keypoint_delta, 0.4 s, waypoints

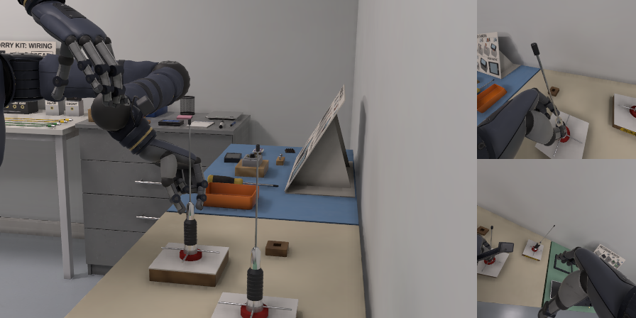R -222 102 835, 0 100 0, 89 0 -45, 96, tips 15 -12 123, 21 106 124, 4 106 125, -13 107 122, -28 104 102. L -85 321 992, 25 90 -37, -82 0 -57, 11, tips 15 -28 125, 15 -65 125, 7 -43 74, -10 -41 66, -21 -39 60. Camera 450, 0 23 97, 100 -1 0

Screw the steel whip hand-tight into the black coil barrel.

R501500501 L496501496506501504509500515t500500500i500501500m500500500l501500500
